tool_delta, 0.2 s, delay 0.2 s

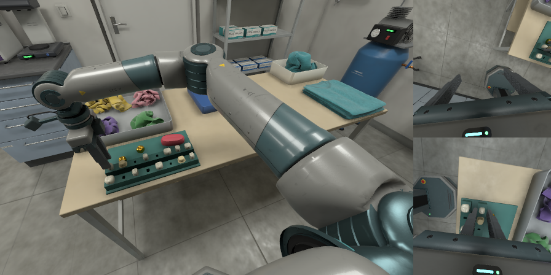R -335 444 347, 0 100 0, -36 0 93, 29. L -550 256 65, 0 100 0, 68 0 73, 128. Base. Head -28 44. Camera 520, 0 69 72, 100 0 0

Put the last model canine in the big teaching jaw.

R501499525500500500500 L500500500 B500500500 E500500
